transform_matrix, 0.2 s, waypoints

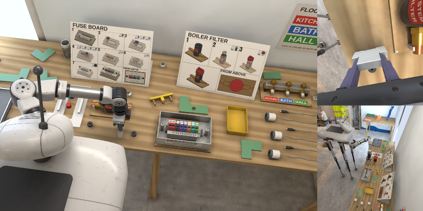R 600 -99 927, 0 0 -100, 100 1 0, 43. Base. Camera -156 -299 2237, 56 3 -83, 12 -99 5
matrix: -0.009 1.000 0.003 0.600 1.000 0.009 -0.001 -0.099 -0.001 0.003 -1.000 0.927; gripper: 0.043
base: 0.000 0.000 0.000

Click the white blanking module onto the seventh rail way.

matrix: -0.009 1.000 0.002 0.600 1.000 0.009 0.000 -0.099 0.000 0.002 -1.000 0.974; gripper: 0.034
